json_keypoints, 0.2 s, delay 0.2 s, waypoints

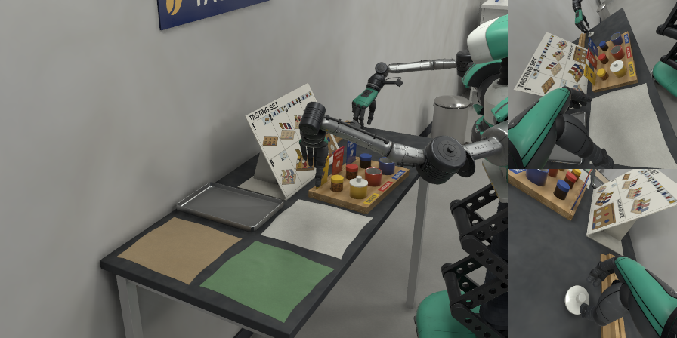R 457 -475 883, 1 0 -100, 64 77 1, 38, tips 15 21 125, 24 73 125, 7 73 125, -10 40 66, -21 39 59. L 595 307 1022, 0 0 -100, 0 100 0, 96, tips 15 12 123, 21 -106 124, 4 -106 125, -13 -107 122, -28 -104 102. Base. Camera 523 1688 1676, 16 -89 -42, -99 -17 -3
{"right": {"points": [456.1, -474.9, 1002.8, 438.4, -496.8, 882.7, 475.2, -452.4, 883.0], "thumb": [14.7, 20.5, 124.5], "index": [23.8, 73.1, 125.2], "middle": [6.6, 73.4, 125.4], "ring": [-9.7, 40.1, 65.8], "little": [-21.2, 39.0, 59.2]}, "left": {"points": [594.4, 307.2, 1142.0, 594.6, 364.8, 1021.7, 594.9, 248.8, 1022.2], "thumb": [15.1, 12.0, 123.1], "index": [21.1, -105.7, 124.2], "middle": [4.0, -106.2, 125.3], "ring": [-12.5, -106.9, 121.6], "little": [-28.1, -104.4, 102.2]}, "base": [0.0, 0.0, 0.000]}

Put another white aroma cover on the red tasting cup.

{"right": {"points": [456.8, -477.2, 971.1, 439.4, -500.2, 851.0, 475.9, -455.3, 851.1], "thumb": [14.8, 20.6, 124.6], "index": [23.8, 72.7, 125.2], "ring": [-9.8, 40.1, 65.9], "little": [-21.0, 39.5, 58.6]}, "left": {"points": [594.6, 306.5, 1142.0, 594.1, 364.0, 1021.7, 595.7, 248.0, 1022.3]}, "base": [0.0, -0.4, 0.000]}
